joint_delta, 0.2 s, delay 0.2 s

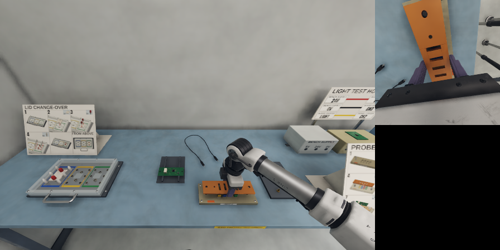R joints 90 92 -90 128 -88 88 -53, 580 -166 64, 0 0 -100, -100 -2 0, 56. Torso joints 680. Base. Camera 258 2 609, 82 2 -57, 2 -100 0

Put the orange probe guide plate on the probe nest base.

R502497492500492496498491
